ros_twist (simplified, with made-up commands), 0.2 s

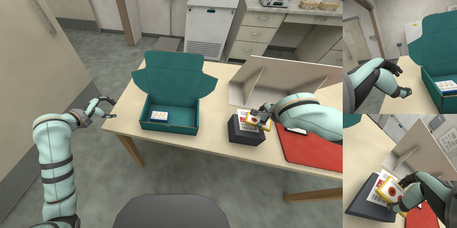R 433 -342 909, 0 0 -100, 88 -48 0, 51, tips 13 8 105, 18 71 105, 4 71 105. L 480 233 922, 34 -58 -74, -94 -20 -27, 44, tips 12 -11 104, 18 -68 105, 3 -68 105. Base. Head 0 45. Camera 152 -1 1333, 59 0 -81, 0 -100 0

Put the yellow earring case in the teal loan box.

right_twist: {linear: {x: 0.066, y: 0.227, z: 0.006}, angular: {x: -0.01, y: -0.03, z: 0.26}}
right_gripper: {position: 0.036}
right_thumb: {thumb_x: 0.000, thumb_y: 0.000, thumb_z: 0.000}
right_index: {index_x: 0.000, index_y: 0.000, index_z: 0.000}
right_middle: {middle_x: 0.000, middle_y: 0.000, middle_z: 0.000}
left_twist: {linear: {x: 0.000, y: 0.000, z: 0.000}, angular: {x: 0.00, y: 0.00, z: 0.00}}
left_gripper: {position: 0.044}
left_thumb: {thumb_x: 0.000, thumb_y: 0.000, thumb_z: 0.000}
left_index: {index_x: 0.000, index_y: 0.000, index_z: 0.000}
left_middle: {middle_x: 0.000, middle_y: 0.000, middle_z: 0.000}
cmd_vel: {linear: {x: 0.000, y: 0.000}, angular: {z: 0.00}}
head: {pan: 0.00, tilt: 0.00}
